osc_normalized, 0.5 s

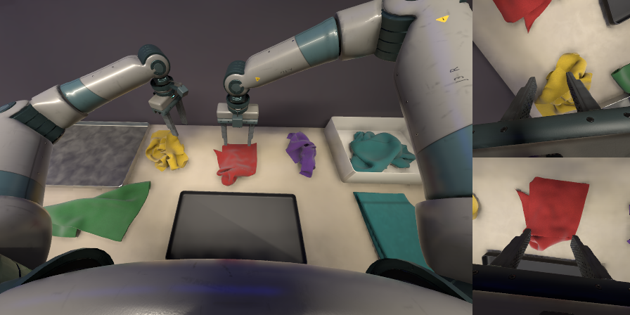R 552 11 168, 0 0 -100, -1 -100 0, 80. L 614 249 179, 0 0 -100, -94 35 0, 60. Base. Camera 128 4 680, 56 2 -83, 3 -100 0

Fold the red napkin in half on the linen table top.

[0.152, 0.064, -0.163, -0.003, 0.000, 0.000, -0.11, 0.030, 0.091, -0.034, -0.002, 0.002, 0.134, 0.06, 0.000, 0.000, 0.000]
